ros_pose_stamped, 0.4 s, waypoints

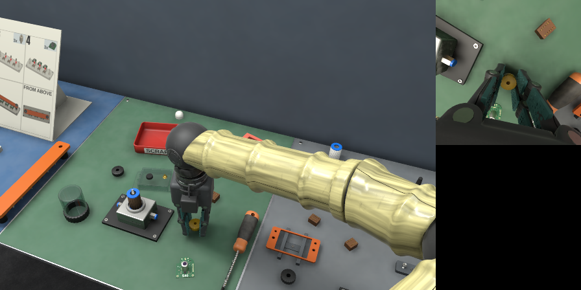R 714 -216 851, 0 0 -100, 0 -100 0, 24. Camera 156 -339 1613, 72 9 -68, 12 -99 -1
pose: {position: {x: 0.7142, y: -0.2159, z: 0.8509}, orientation: {x: -1.000, y: -0.002, z: -0.001, w: 0.001}}
gripper: {position: 0.0239}

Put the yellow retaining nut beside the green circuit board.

pose: {position: {x: 0.7147, y: -0.2155, z: 0.8479}, orientation: {x: -1.000, y: -0.002, z: -0.001, w: 0.002}}
gripper: {position: 0.0003}
